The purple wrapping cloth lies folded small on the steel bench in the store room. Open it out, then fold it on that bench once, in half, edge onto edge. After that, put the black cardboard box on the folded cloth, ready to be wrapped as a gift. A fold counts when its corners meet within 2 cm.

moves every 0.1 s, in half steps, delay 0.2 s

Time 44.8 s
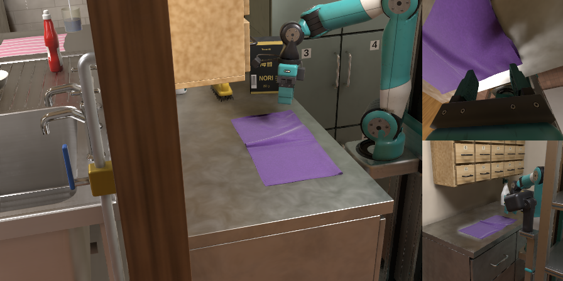C527 R545659610492599485516516597064e620583600

R479516405512474495511
R483522407510474497500
R486526410507476496506
R487524424505480496500
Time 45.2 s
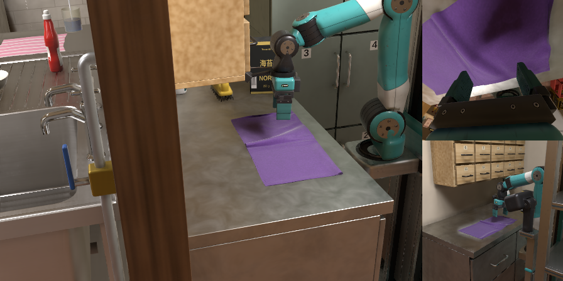C527 R540662588498600497494503600088e613583600

R491516447503486497500
R497508471
R499502490
hold
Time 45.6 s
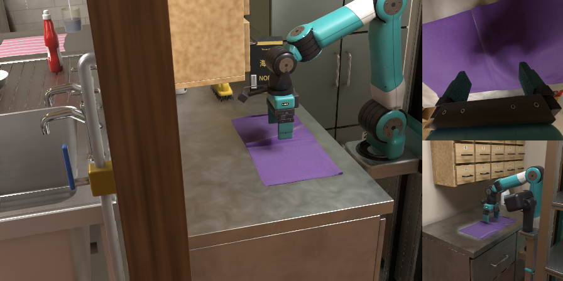C527 R538665576500600500483500599094e606584598

hold
R498516510
R496532517500498500500
R496538520
